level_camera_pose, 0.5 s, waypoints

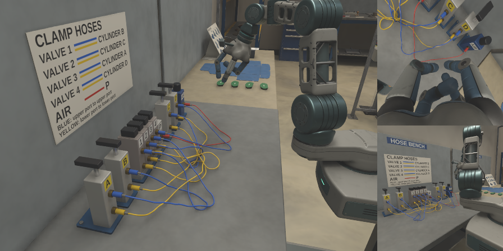R 148 348 1086, -37 92 10, 26 0 97, 16, tips 0 -18 157, 26 0 160, 0 18 158, 23 0 99. Base. Camera 606, 0 46 89, 100 1 0
R537587522463592510526500597016t500500500i500500500m500500500r500500500 B500500500

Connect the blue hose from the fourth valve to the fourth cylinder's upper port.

R538587521464593510526500597023t500494500i502500499m500507500r481500526
